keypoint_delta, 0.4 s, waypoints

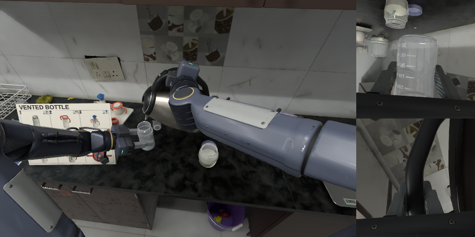R 9 252 490, -6 12 99, -30 94 -13, 23. L -121 498 426, 82 38 43, -47 0 88, 56. Base. Head 7 43. Camera 738, 0 68 73, 100 0 0

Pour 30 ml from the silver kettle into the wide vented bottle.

R500498500494520496507479502 L500500500505500491496500508 B500500500
